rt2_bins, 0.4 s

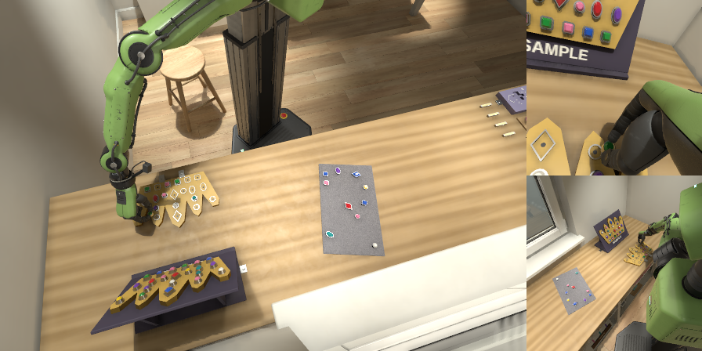R 142 -753 55, 12 17 -98, 52 -85 -8, 3, tips 15 34 124, 16 60 125, 6 45 63, -10 43 56. Base. Camera 579 -661 882, -29 30 -91, 71 71 0

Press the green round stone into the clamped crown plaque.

0 134 131 118 118 136 109 255 128 128 128 128 128 128 128 128 128 128 128 128 128 128 128
